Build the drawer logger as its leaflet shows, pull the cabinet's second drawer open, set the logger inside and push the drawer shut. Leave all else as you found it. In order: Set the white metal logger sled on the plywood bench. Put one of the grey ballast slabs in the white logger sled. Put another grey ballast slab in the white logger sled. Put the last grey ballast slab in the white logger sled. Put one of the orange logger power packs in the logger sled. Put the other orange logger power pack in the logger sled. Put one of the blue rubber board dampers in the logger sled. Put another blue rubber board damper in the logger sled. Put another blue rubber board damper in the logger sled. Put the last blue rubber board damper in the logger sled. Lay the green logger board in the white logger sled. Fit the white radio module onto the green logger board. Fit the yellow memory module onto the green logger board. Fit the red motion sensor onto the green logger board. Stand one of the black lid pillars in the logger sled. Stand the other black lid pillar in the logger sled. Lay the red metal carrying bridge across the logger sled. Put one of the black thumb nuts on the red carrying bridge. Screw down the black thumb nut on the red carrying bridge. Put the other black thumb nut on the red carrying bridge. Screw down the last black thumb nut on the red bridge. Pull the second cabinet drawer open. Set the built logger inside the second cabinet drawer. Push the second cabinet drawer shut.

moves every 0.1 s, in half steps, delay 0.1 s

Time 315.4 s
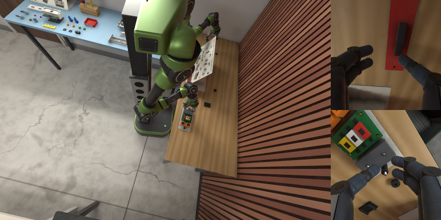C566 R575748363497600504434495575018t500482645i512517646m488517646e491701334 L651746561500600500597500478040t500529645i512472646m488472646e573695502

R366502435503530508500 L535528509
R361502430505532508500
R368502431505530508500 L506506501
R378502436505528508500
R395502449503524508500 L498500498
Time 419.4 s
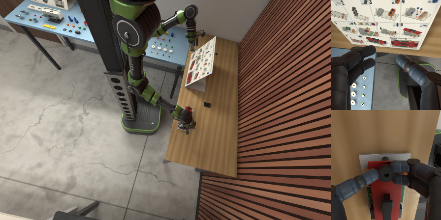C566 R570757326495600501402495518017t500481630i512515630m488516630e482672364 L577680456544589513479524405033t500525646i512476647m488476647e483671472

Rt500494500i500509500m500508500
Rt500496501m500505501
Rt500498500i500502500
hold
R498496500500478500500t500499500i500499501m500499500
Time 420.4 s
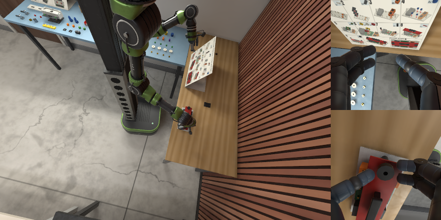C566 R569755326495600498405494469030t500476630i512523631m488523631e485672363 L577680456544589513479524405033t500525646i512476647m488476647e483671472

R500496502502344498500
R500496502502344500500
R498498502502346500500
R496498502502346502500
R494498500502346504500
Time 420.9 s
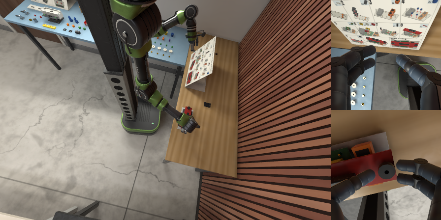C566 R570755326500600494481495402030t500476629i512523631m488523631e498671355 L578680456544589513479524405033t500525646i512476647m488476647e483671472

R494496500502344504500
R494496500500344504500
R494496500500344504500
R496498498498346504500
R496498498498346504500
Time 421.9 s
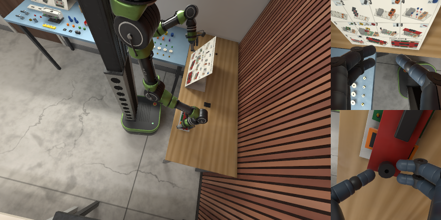C566 R569755326505600502592495538030t500476629i512523631m488523631e504671356 L577680456544589513479524405033t500525646i512476647m488476647e483671472

R498498500498344502500
R500498498498344500500
R500498500498346500500i500501500
R500500500498346498500
R500504502498346498500
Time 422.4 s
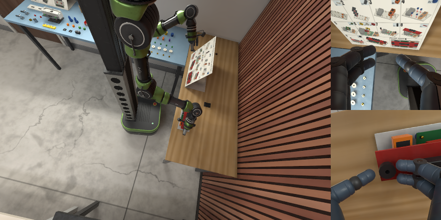C566 R569755326500600505521495598030t500476629i512523631m488523631e493672359 L577680456544589513479524405033t500525646i512476647m488476647e483671472

R500508502498350496500m500501500
R500510502500364496500
R502506502500386494500
R502504500500426494500
R502500498
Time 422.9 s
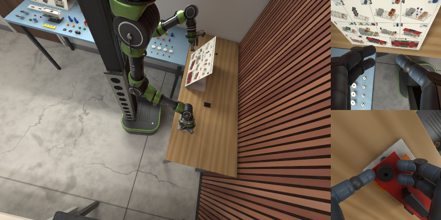C566 R569756326495600504429494571030t500476629i512523631m488523630e482672363 L577680456544589513479524405033t500525646i512476647m488476647e483671472

hold
R500498500500496498500
hold
hold
Rt500501500i500498500m500499500
Rt500510500i500490500m500490500
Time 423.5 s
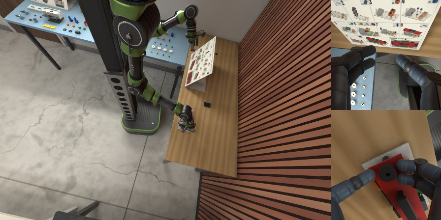C566 R570756326497600502419496558030t500476629i512523631m488523630e481671363 L578680456544589513479524405033t500525646i512476647m488476647e483671472

Rt500501500i500499500m500499500
Rt500503499i500497499m500497499
R498500500t500505497i500496498m500496498
Rt500508497i500494498m500494498
Ri500495498
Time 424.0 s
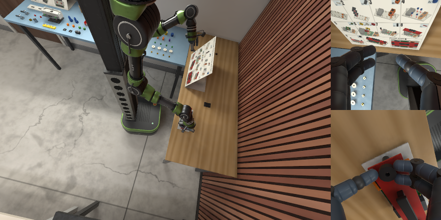C566 R570757326497600502419496558020t500481628i512518630m488518630e481671363 L577680456544589513479524405033t500525646i512476647m488476647e483671472

Ri500495498m500495498
hold
R496498500500524500500
R496498500500558500500
R496498498500596500500
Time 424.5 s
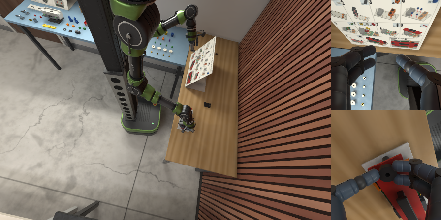C566 R570757326497600503422496563017t500483628i512516630m488517630e481672363 L577680456544589513479524405033t500525646i512476647m488476647e483671472

R496498498500624500500
R494498496498642500500
R494498496498652500500
R494498496496656500500
R496498498496656500500
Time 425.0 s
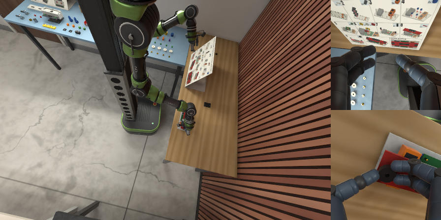C566 R569757326500600506499494600016t500483628i512515630m488517630e491672360 L578680456544589513479524405033t500525646i512476647m488476647e483671472

R496500498498656502500
R496498500498654502500t500504498i500497499m500495499
R496498500500654502500
R496498500500654502500
R498498500502654502500m500494498
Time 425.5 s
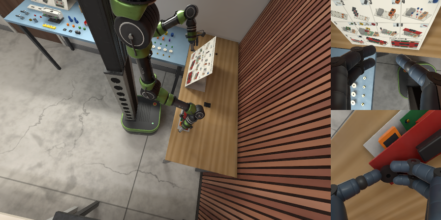C566 R569757326505600501587495548013t500485627i512515629m488517630e504671356 L578680456544589513479524405033t500525646i512476647m488476647e483671472

R498498500502656502500
R498500500502656500500
R496500500502656500500
R496500500504656500500
R498500500504656498500
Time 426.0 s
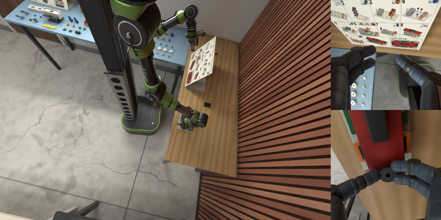C566 R569757327504600496584494447014t500485628i512515630m488517631e507670352 L578680456544589513479524405033t500525646i512476647m488476647e483671472

R498500500504656498500
R498500500502656498500
R498500500504656498500
R498500500502658496500
R498500500502658496500
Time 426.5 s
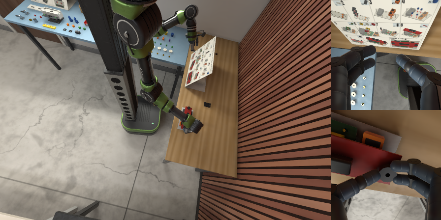C566 R570757326499600494504494400015t500484628i512515630m488516630e501671354 L578680456544589513479524405033t500525646i512476647m488476647e483671472

R502498500502658496500t500504499i500497499
R502498498500656496500
R502498496500656496500
R502498496498650494500t500505498i500497499
R500498496498638494500
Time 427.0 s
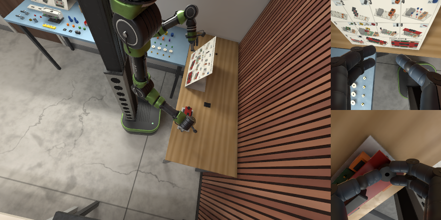C566 R569757326494600498414493449010t500486628i512513629m488512629e488672361 L578680456544589513479524405033t500525646i512476647m488476647e483671472

R500498496498612494500t500503499i500498500m500499500
R500498498498572494500t500501500i500499500m500499500
R500498498498536494500t500500499i500501500m500501500
R500500498t500499499i500502499m500502499
Rt500498499i500503499m500503499
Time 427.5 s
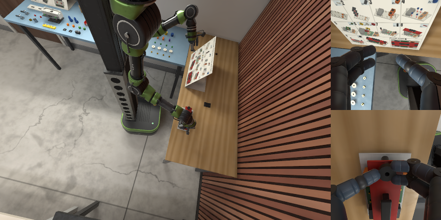C566 R570757326495600501402495517015t500483628i512515630m488515630e482672364 L577680456544589513479524405033t500525646i512476647m488476647e483671472

Rt500495500i500506499m500506499
Rt500493501i500507500m500508500
R500498500i500507501m500508501
Rt500498501i500503501m500503501
Rt500499501
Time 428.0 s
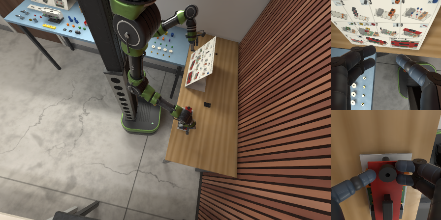C566 R570757326496600501402496518030t500476629i512523630m488524630e481672364 L578680456544589513479524405033t500525646i512476647m488476647e483671472

R498498500500488500500
R496494502500456500500
R496490502500420500500
R498490502500386500500
R500490502500364500500
